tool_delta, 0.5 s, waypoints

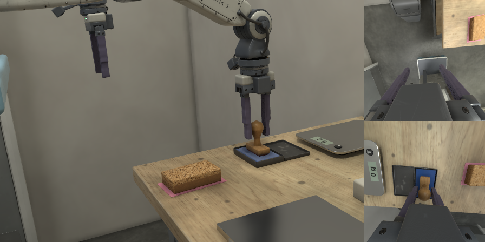R 148 301 916, 0 100 0, -93 0 -36, 35. L -212 142 1026, 0 100 0, 36 0 -93, 80. Camera 365, -2 27 96, 100 9 0

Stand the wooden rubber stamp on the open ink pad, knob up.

R500500489500500500545 L500500500
